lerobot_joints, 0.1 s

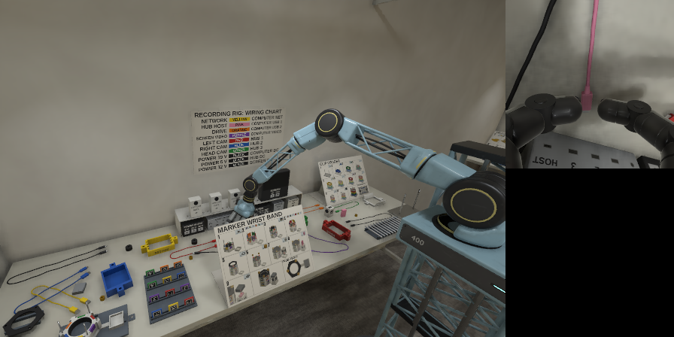R joints 82 74 25 73 -30 30 -78, 421 -749 831, 19 -8 -98, 87 47 13, 14, tips 0 -20 158, 30 125 157, 0 18 160, -30 124 157. Torso joints 690. Base. Camera 896 219 1636, -44 -81 -39, -88 46 5
{"j1.pos": 81.7, "j2.pos": 74.2, "j3.pos": 25.0, "j4.pos": 73.1, "j5.pos": -29.7, "j6.pos": 30.3, "j7.pos": -78.3, "grip.pos": 9, "thumb_x.pos": 0.0, "thumb_y.pos": -19.5, "thumb_z.pos": 158.0, "index_x.pos": 30.3, "index_y.pos": 124.8, "index_z.pos": 156.6, "middle_x.pos": 0.0, "middle_y.pos": 17.7, "middle_z.pos": 159.9, "ring_x.pos": -30.3, "ring_y.pos": 124.2, "ring_z.pos": 157.5, "t1.pos": 690.3, "forward.pos": 0.0, "left.pos": 0.0, "turn_left.pos": 0.0}

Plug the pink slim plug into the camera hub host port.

{"j1.pos": 81.5, "j2.pos": 75.6, "j3.pos": 24.6, "j4.pos": 72.5, "j5.pos": -30.0, "j6.pos": 29.1, "j7.pos": -78.3, "grip.pos": 9, "thumb_x.pos": 0.0, "thumb_y.pos": -19.8, "thumb_z.pos": 158.1, "index_x.pos": 30.3, "index_y.pos": 124.8, "index_z.pos": 157.0, "middle_x.pos": 0.0, "middle_y.pos": 18.4, "middle_z.pos": 159.6, "ring_x.pos": -30.3, "ring_y.pos": 124.1, "ring_z.pos": 157.6, "t1.pos": 690.4, "forward.pos": -0.2, "left.pos": 0.0, "turn_left.pos": 0.0}
